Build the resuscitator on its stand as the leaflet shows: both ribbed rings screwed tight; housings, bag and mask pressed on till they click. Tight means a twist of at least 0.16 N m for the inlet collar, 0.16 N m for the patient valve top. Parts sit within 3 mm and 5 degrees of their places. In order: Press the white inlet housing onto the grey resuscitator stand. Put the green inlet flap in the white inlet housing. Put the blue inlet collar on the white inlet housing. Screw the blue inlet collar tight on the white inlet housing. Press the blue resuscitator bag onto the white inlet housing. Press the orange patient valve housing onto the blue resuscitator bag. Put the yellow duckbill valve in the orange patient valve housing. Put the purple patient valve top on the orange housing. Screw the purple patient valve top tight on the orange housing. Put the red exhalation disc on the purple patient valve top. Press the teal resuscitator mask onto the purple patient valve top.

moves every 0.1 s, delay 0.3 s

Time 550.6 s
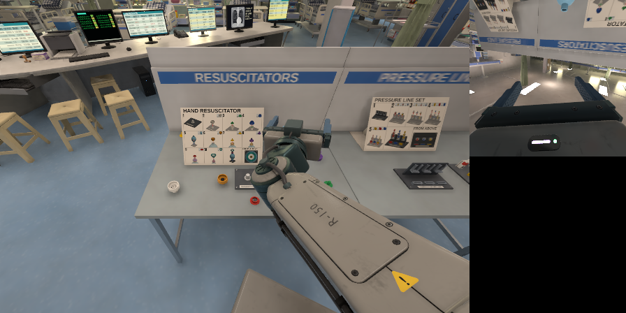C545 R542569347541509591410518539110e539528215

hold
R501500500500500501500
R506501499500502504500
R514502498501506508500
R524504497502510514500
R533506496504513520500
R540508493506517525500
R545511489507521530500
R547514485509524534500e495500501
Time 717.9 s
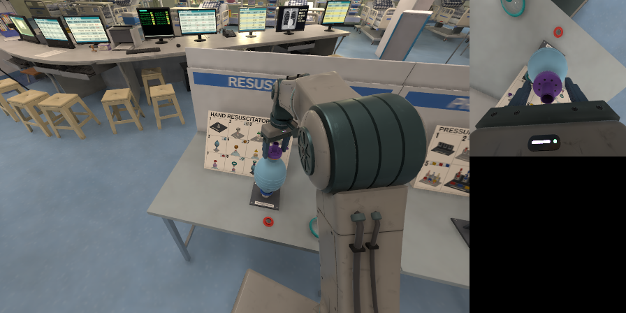C545 R537620371500600500410500456068e533537286

R500483500
R500475500
R501468500
R501465500
R500464500
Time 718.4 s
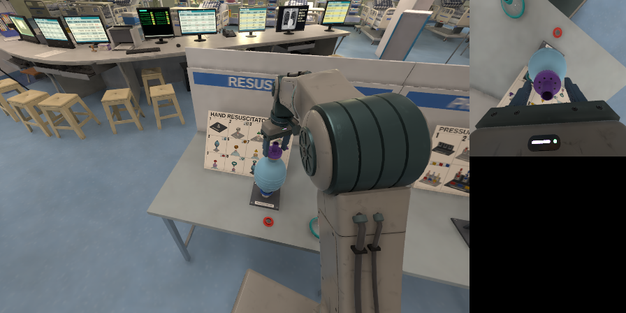C545 R537615371500600500410500457068e534536285

R500464500
R500472500
R501486500
R500497500
hold
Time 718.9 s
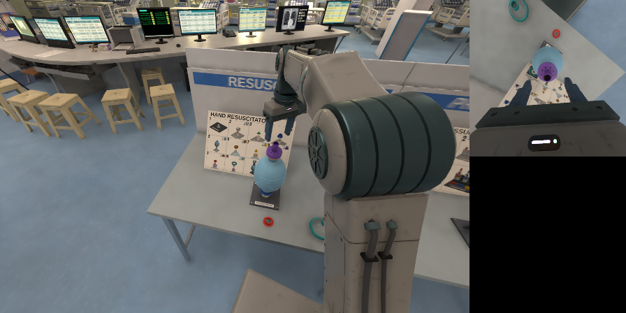C545 R537597371500600500410500457068e535535283

hold
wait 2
R501502500
hold
hold
R500500500
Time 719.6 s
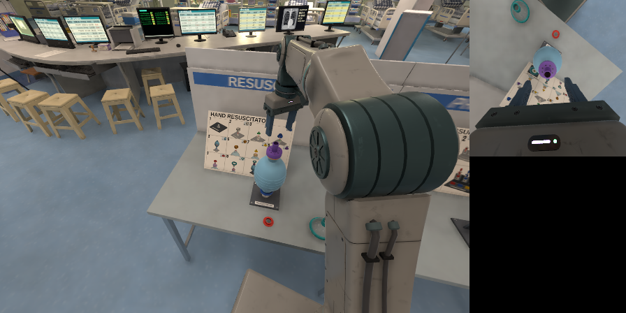C545 R537595371500600500410500457068e535535283

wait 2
B495500500
B486500499
B474500498
B462500496
B451500495
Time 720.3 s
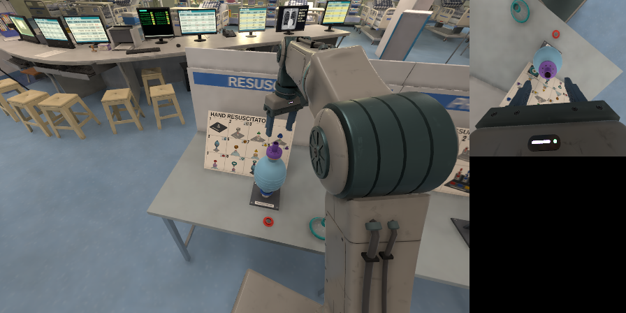C545 R537596371500600500410500457068e535535281

B443500494
B437500494
B434500494
B432501493
B433501493
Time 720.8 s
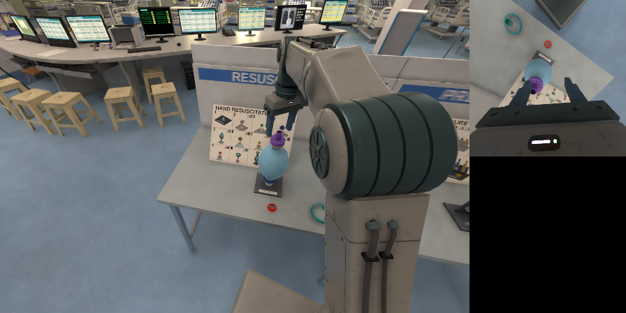C545 R537596371500600500410500457068e534535280

B437501494
B443500497
B450500497
B459500497
B471500497
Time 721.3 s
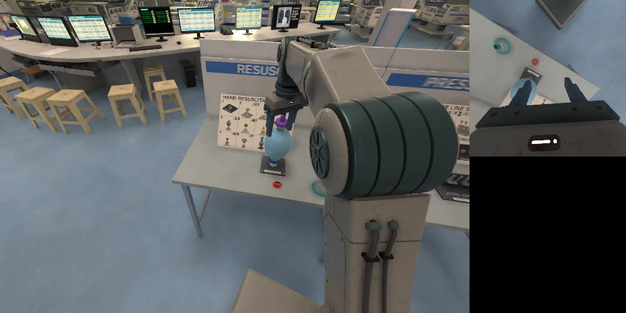C545 R537596371500600500410500457068e534535281

B483500498
hold
hold
hold
hold
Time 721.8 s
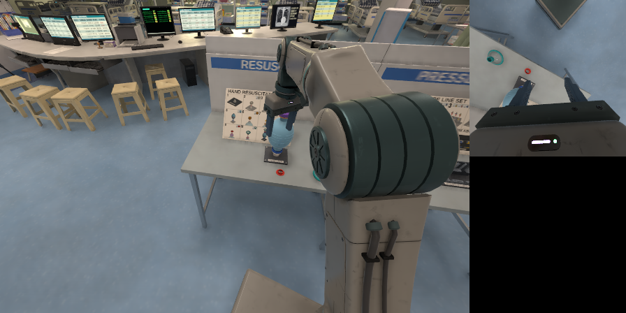C545 R537596371500600500410500457068e535535283

hold
R502505502501496500475
R504511504503492500500
R506521507506485499500
R509530510508479498500
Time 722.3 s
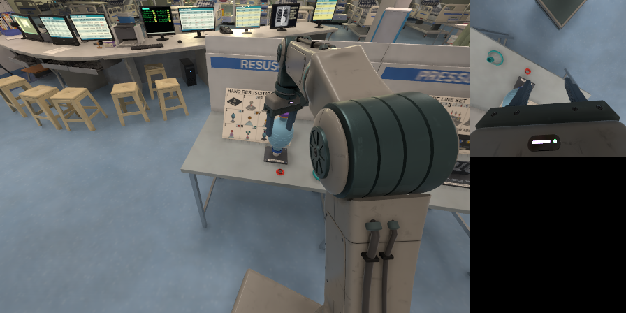C545 R537596372500600500411501455062e535535283

R511538513510471497500
R512542515511464495500
R513542515512459493500
R513543516511457490500
R513543516511456488500
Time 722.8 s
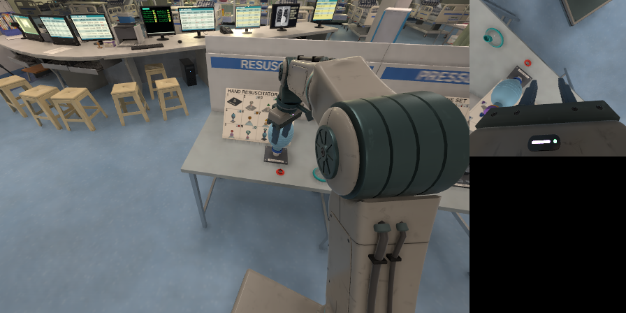C545 R541611376501599513433510427043e538534282

R513543516511457486500
R514542515511457485500
R513543515511458483500
R513543516511459481500
R513542515511459479500
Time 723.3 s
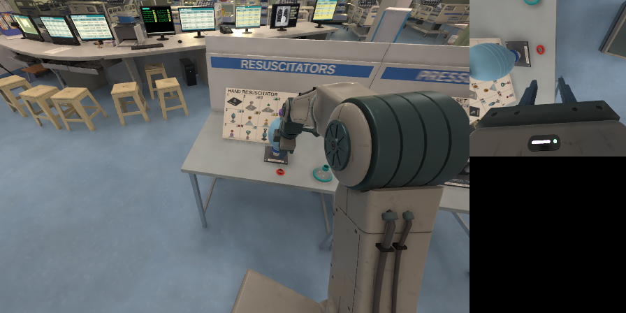C545 R548633385503594533506533406043e543536288

R514542515510460477500
R514542515510462476500
R512541515510466477500
R512540514510470478500
R510534512508476481500
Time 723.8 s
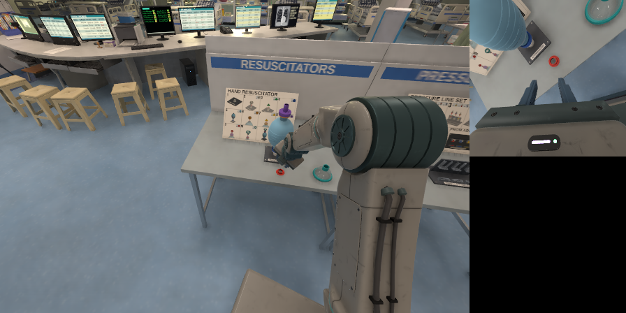C545 R555656393504585552578530445043e550544300

R508527510506482484500
R506518507505489489500
R504511504503494494500
R502505501502497497500
R501501500501499499500
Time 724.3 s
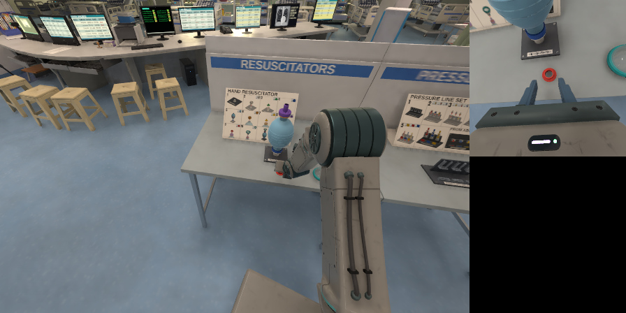C545 R560673399505575566599503489043e546556313

hold
hold
hold
R500504504
R499508508
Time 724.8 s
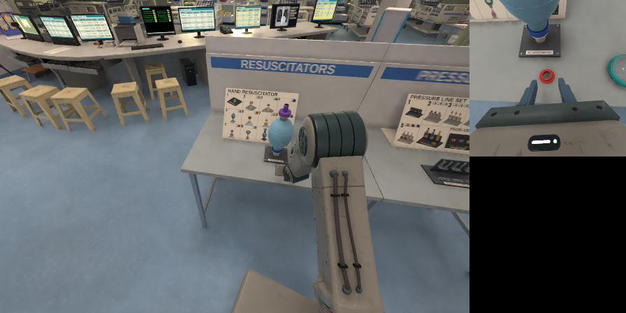C545 R561675399505573568600500493043e545557314

R499514513
R498517516
R499517516
R500514514
R501509509
R501506505
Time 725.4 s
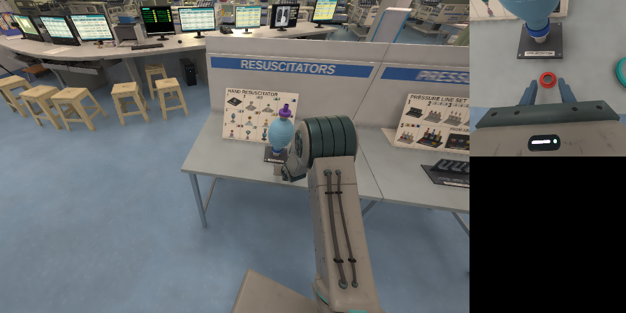C545 R560681405505574568600500493043e545564320

hold
R500501501
R500500500500500500472
hold
hold
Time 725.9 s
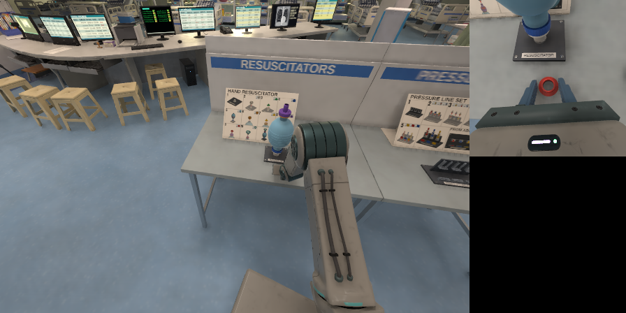C545 R560685409505574568600500493043e545568322

hold
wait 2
R500491500
R500480500
R500466501
R500456502
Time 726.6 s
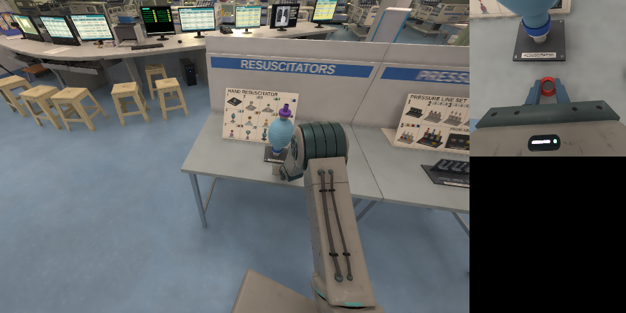C545 R560685409505574568600500493027e545567321

R500449503
R500447503
R500447503
R501448503500499500500
R501448503
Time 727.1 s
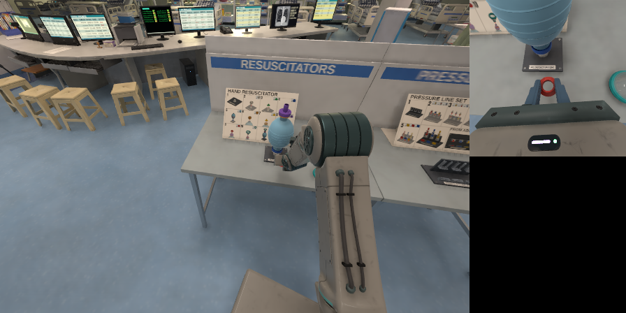C545 R560662410505574568600500493027e550553310

R501448503
R500448503
R499448503
R499448503
R500449504e510491484
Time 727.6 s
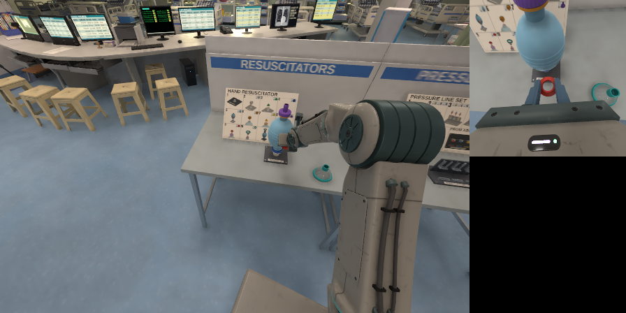C545 R560637411504574568600500493027e557542297

R500452507
R501456511500499500500
R499465519
R501474527
R501485538
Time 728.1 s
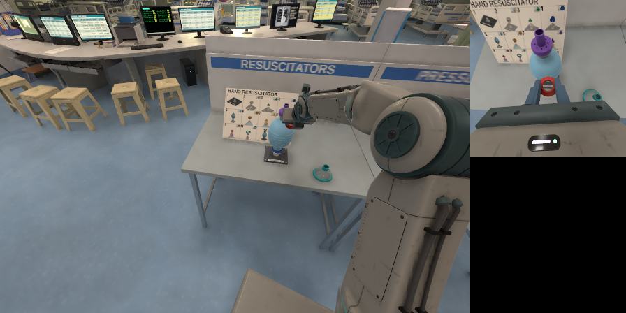C545 R560611414504574568600500494027e561538291

R500492544
R500497543
R500499537
R501499526
R501500517
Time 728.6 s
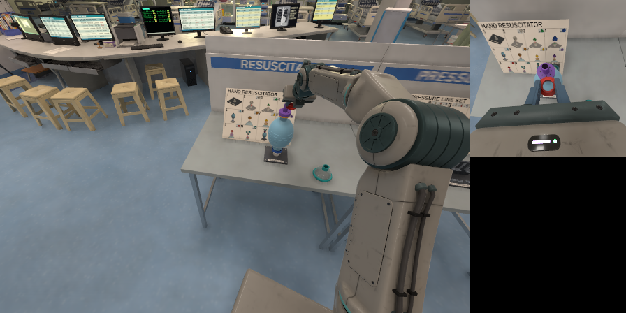C545 R560601431503574567600500495027e562550306

R501499508
hold
hold
hold
hold
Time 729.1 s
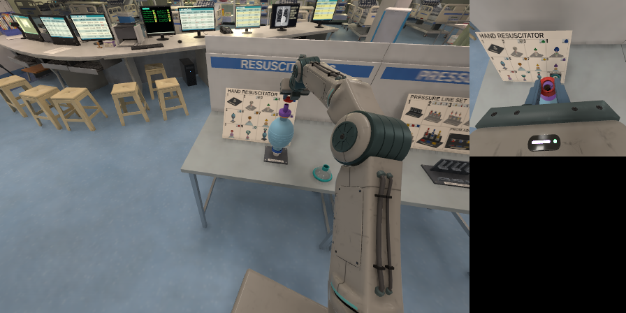C545 R560601442504574568600500494027e562558313

R499505500
R497510499
R497513500
R499511500
R500508500
R500505500
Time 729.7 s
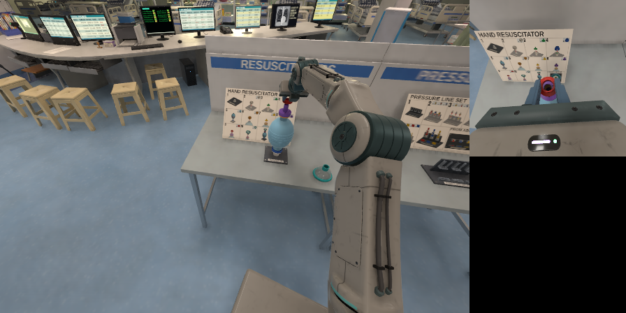C545 R560604442504574568600500494027e561557313

R500503499
hold
hold
hold
hold
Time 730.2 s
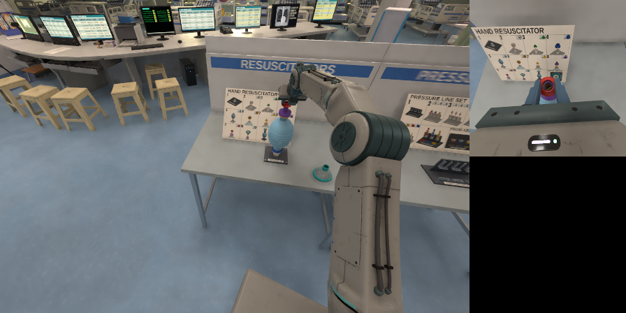C545 R560607441504574568600500494027e561557313

R500504500
R500509500
R500515500
R500517500
R500514500
R500509500
hold
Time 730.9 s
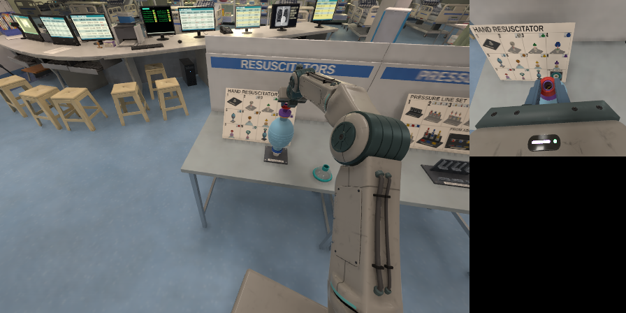C545 R559612442504574568600500494027e561558314

hold
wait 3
R501499499
hold
hold
R500499500
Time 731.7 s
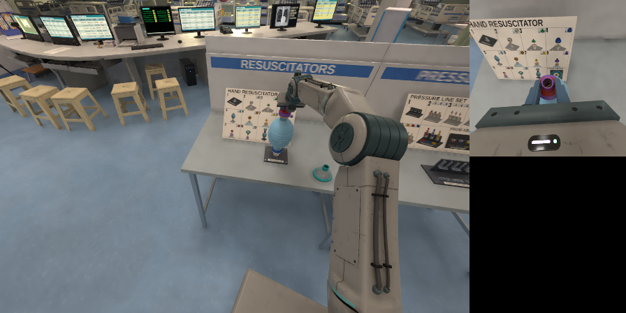C545 R559614442504574567600500494027e562558314

hold
R500500500500500500514
R500500500500500500512
hold
hold
R500499499
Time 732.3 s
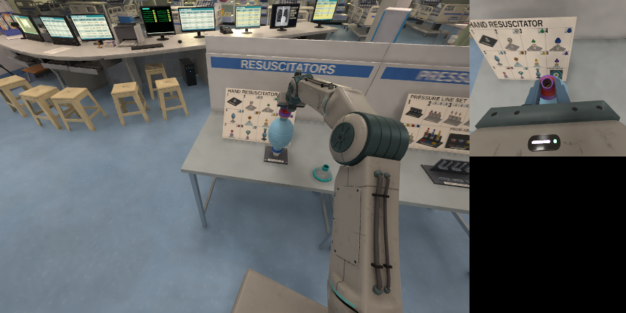C545 R560614441504574568600500494041e562558314

R500495495
R500489489
R499483481
R498480474501499500507
R497484464503496498500
R497491455505492495500
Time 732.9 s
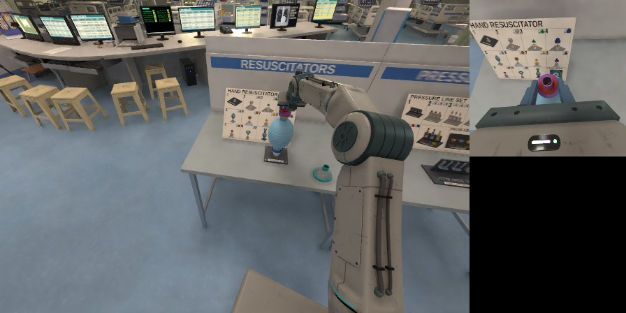C545 R560611439504574568600500494039e562554310

R496496450506487490500
R497499449507482485500
R499503452507478479500
R503507456507474474500
R507512464508472470500
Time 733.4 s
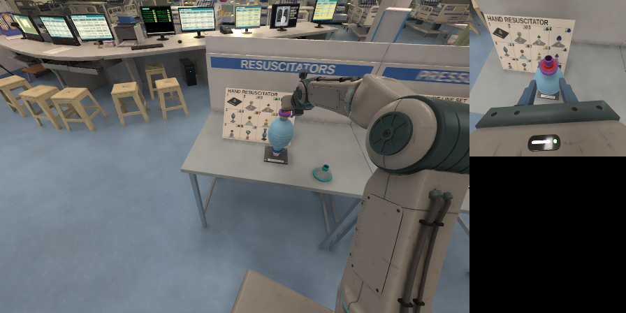C545 R558605417501567574599490508046e563537287

R514517471509471467500
R519523479509472466500
R523528486509473465500
R528533492510474465500
R533536496511475464500
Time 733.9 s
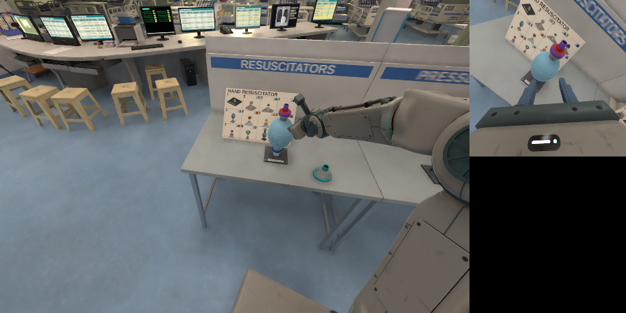C545 R562610398495556582567441545046e566531274

R536537499512476463500
R535538500512477463500
R535538500513478462500
R536537499514479462500
R536537499514481461500
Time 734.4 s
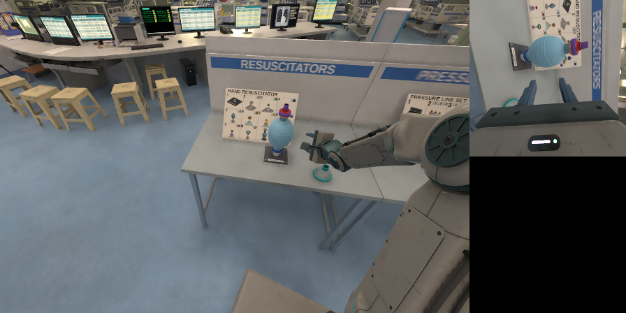C545 R578628394488545589493411544046e571538286

R535538499515482461500
R535538499516483460500
R536538498516484461500
R535537498515486463500
R533535499515488467500
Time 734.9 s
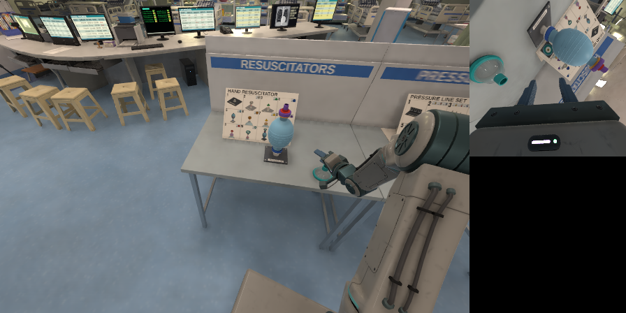C545 R598650394481531593420440504046e583555304

R528531499513491473500
R523525499510493479500
R516516499507496486500
R510510500505498493500
R505505500502499497500
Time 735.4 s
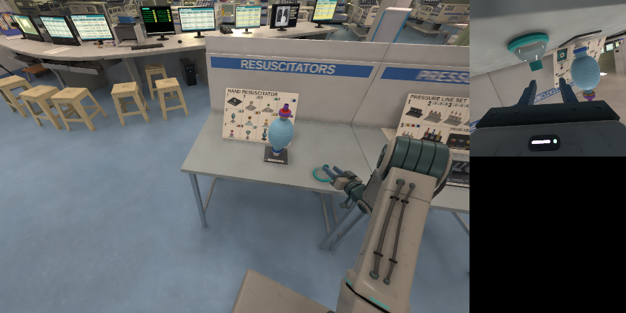C545 R613666393476520595403489478046e594577315

hold
hold
hold
hold
hold
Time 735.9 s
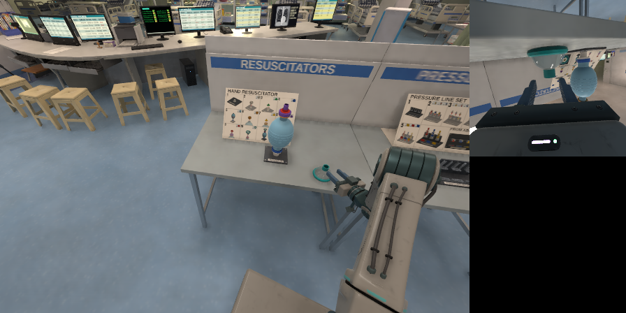C545 R617670393474518595403500474046e596582316

R498501504
R496503510
R492506517
R491508522
R492507521
R495504518
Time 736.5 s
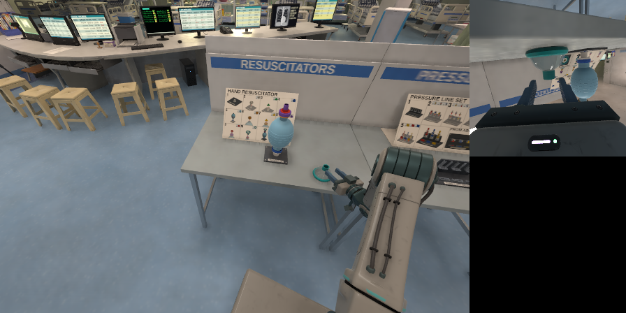C545 R614672398474518595404500474046e595583318

R497502512
R498502508
hold
hold
R500499500
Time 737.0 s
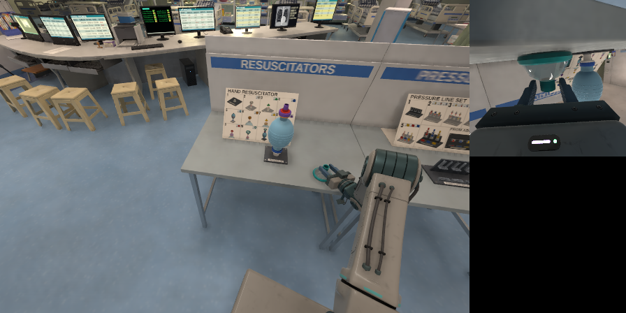C545 R612674405474518595403500474046e593587320

R500499500500500500470
hold
hold
hold
hold
hold
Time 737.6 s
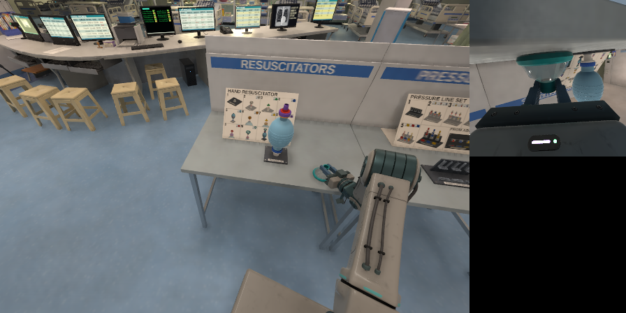C545 R612674406474518595403500474028e593587321

hold
hold
R500501500
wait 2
R500492500
R498481501501501501500
R493467504501502504500
R488458508501504508500
R485452511501506515500
R483451512500507523500
R483451512498507531500
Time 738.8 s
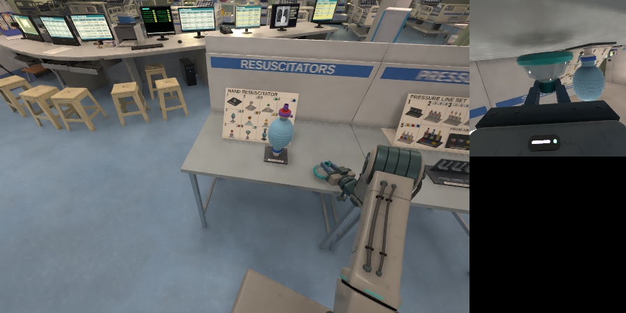C545 R610664407476516596403496476028e589578318

R484451512497507538500
R484450512497507543500
R484451512497507546500
R484451512498506547500
R483451511498505548500
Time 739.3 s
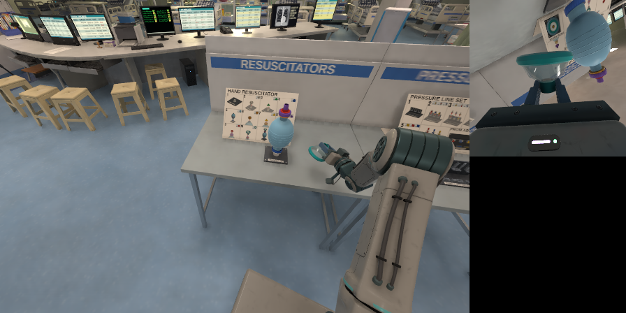C545 R602639413483508598416447489028e585561309

R484451511499504548500
R483451511500503548500
R482455513500503548500e501487484
R480459514500502548500
R478467516502501548500
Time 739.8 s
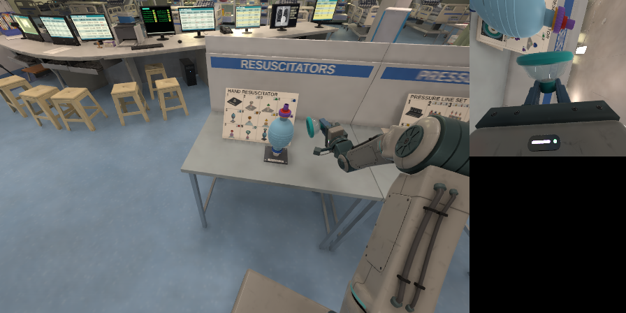C545 R593611420490498600494400498028e583551299

R474477518503500548500
R470489522503499548500
R467496524503499548500
R464504525504498544500
R463509526505498539500
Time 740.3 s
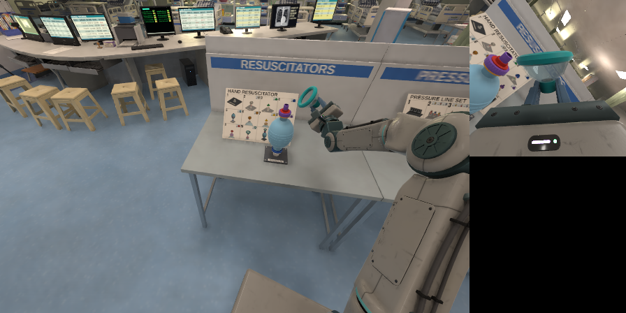C545 R582596428497491600567426495028e584550298

R468511523504499532500
R473509518504499525500e500526522
R481505511503499516500
R490504507502499509500
R495501503501499504500
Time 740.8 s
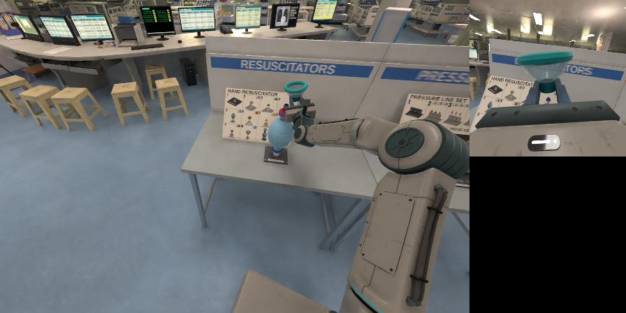C545 R564599440504484599599488494028e584563311

hold
hold
hold
hold
R500505501
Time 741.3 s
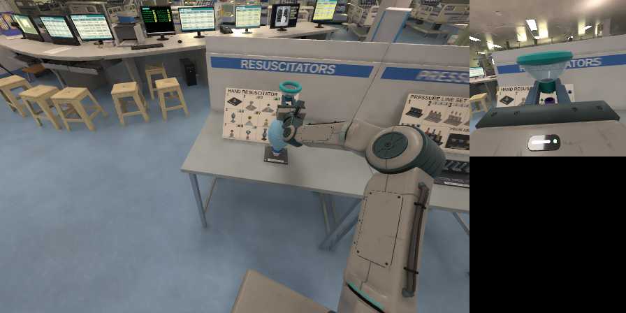C545 R560601443505482598600500495028e584567313

R500510501
R500513501
R500513500
R500510500
R500506500
hold
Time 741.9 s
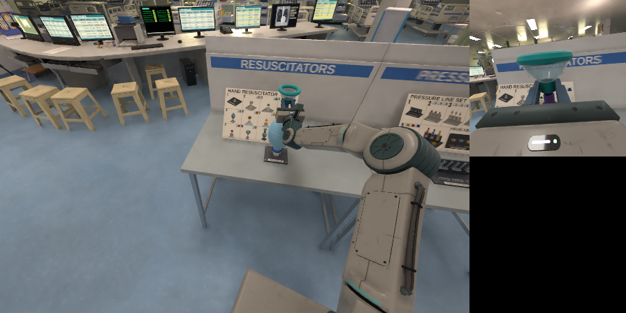C545 R560606444505482598600500495028e584569315

hold
hold
R500504500
R500509500
R500513500
R500514500
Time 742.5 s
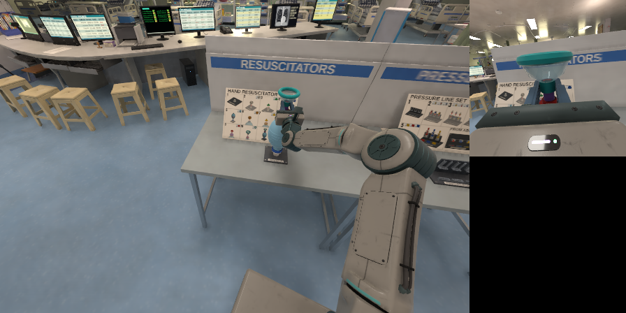C545 R560608444505482598600500495028e584570316

R500511500
R500512500
R500513501
hold
hold
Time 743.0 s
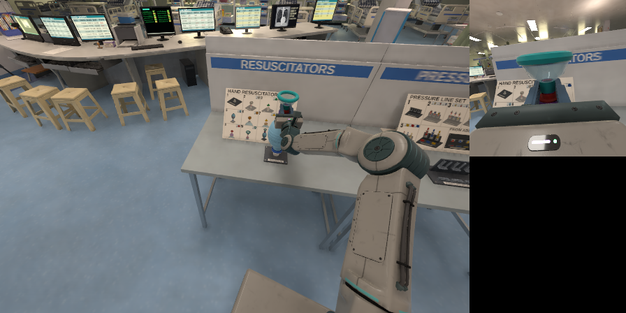C545 R560612444505481598600500495028e585573318

R500507500
R500504500
R500501500
R499499499
hold
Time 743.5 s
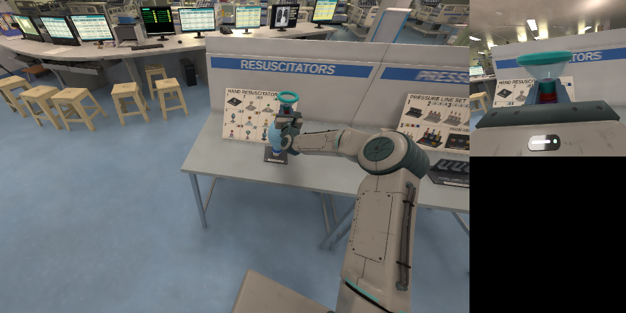C545 R560612444505482598600500495028e584573318

hold
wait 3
R500499499500500501516
hold
hold
hold
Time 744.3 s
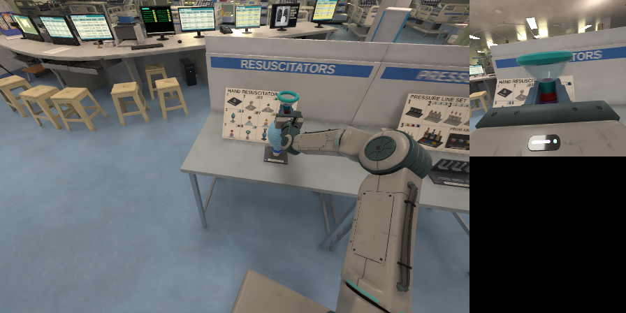C545 R560612443505483598600500495028e584572317

R500500497
R500501492
R500503483
R500505474e509492490
R499506469
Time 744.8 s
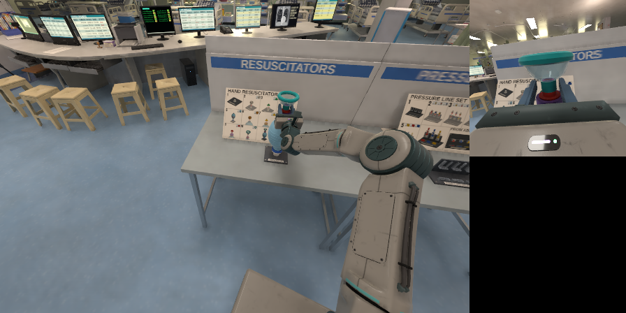C545 R559612441505483598600501495044e585571316

R499506467
R498507464501500499533
R497507459
R497508458500500500500
R497507460
